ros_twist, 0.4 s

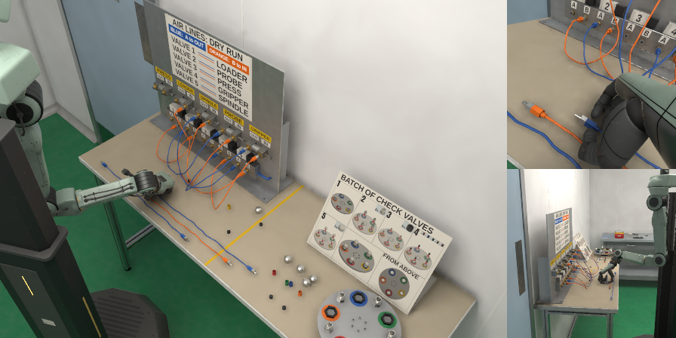R 372 -187 -1, 7 34 -94, 93 -35 -6, 11, tips 22 35 129, 24 77 131, 8 53 89, -13 48 80. Base. Camera -844 -903 1464, 69 18 -70, 25 -97 0

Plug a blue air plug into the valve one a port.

twist: {linear: {x: -0.001, y: -0.001, z: -0.002}, angular: {x: 0.00, y: 0.00, z: 0.00}}
gripper: {position: 0.004}
thumb: {thumb_x: 0.000, thumb_y: 0.013, thumb_z: 0.000}
index: {index_x: 0.000, index_y: -0.013, index_z: -0.001}
middle: {middle_x: 0.000, middle_y: 0.000, middle_z: 0.000}
ring: {ring_x: 0.000, ring_y: 0.000, ring_z: 0.000}
cmd_vel: {linear: {x: 0.000, y: 0.000}, angular: {z: 0.000}}
